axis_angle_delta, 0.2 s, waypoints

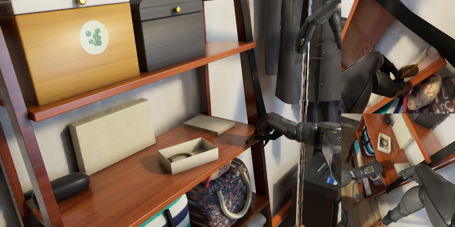R 257 -159 274, 0 0 -100, 100 0 0, 96, tips 15 -12 123, 21 106 124, 4 106 125, -13 107 122, -28 104 102. L 464 -133 17, 71 -38 -59, -44 42 -79, 0, tips 16 -37 123, 18 -47 123, 7 -45 63, -10 -43 56, -22 -42 51. Camera 698 806 466, 3 -94 -34, -99 0 -11

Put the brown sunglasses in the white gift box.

right position: 0.0 0.0 0.0
left position: 1.3 0.3 2.8; rotation: 0.82 0.57 0.10 5.3; thumb: 0.0 -0.4 -0.1; index: 0.0 0.3 -0.1; middle: 0.0 0.0 0.0; ring: 0.0 0.0 0.0; little: 0.1 0.0 0.1
